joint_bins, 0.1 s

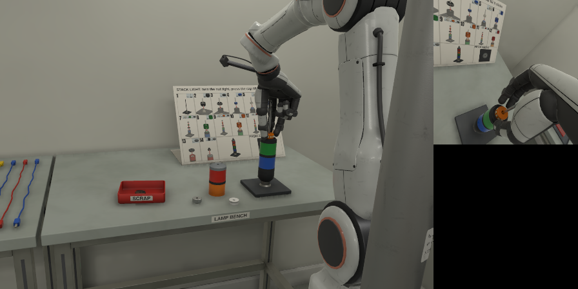R joints 21 7 99 -51 61 48, 586 -295 187, 0 0 -100, 36 -93 1, 35, tips 21 38 176, 34 95 178, 9 95 177, -14 58 86, -31 57 77. Torso joints 389. Camera -215 487 461, 77 -57 -28, -58 -81 4

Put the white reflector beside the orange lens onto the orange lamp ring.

128 128 127 128 129 127 68 128 128 128 128 128 128 128 128 128 128 128 128 128 127 131 128
